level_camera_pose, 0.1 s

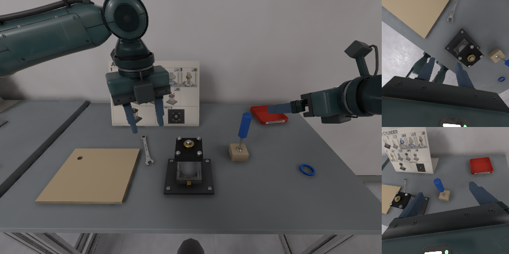R 257 216 368, -28 57 77, 94 0 34, 110. L -101 231 310, 0 100 0, 89 0 45, 50. Base. Head 0 38. Camera 496, 0 62 79, 100 0 0
R564554342472557577594500534110 L475558327500600500589500545050 B500500500 E500500

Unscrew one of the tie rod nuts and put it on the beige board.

L479560328500600500600500503043 E501499
